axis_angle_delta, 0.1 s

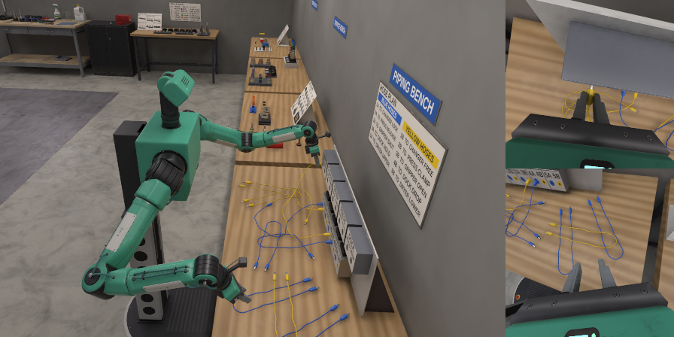R 383 -554 216, 55 27 -79, 43 -90 0, 33. L 748 347 230, 32 0 -95, -1 -100 0, 13. Base. Camera 387 -1402 1184, 1 87 -50, 100 1 3

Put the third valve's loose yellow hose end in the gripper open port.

right position: 0.0 0.0 0.0
left position: 0.7 0.0 0.1; rotation: 0.05 -0.98 0.21 0.5; gripper: 0.0
base: 0.0 0.0 0.0
